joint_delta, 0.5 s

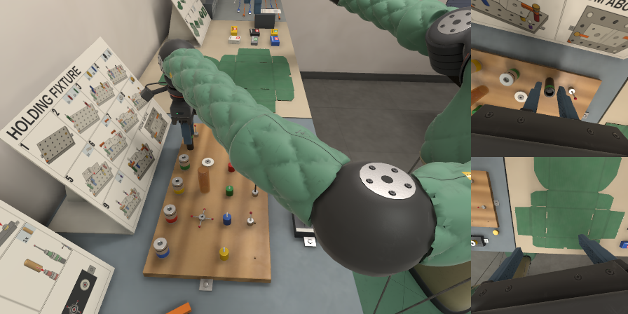R joints 53 90 -25 115 -78 115 -152, 528 -612 273, 0 0 -100, 0 -100 0, 110. L joints 92 -1 -92 74 92 -88 60, 784 -281 46, 0 0 -100, -26 -97 0, 32. Torso joints 580. Base. Camera 798 336 516, -17 -72 -67, -98 22 1

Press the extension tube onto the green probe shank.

R500501500500500500500500 L492500497500493506500500 B500500500
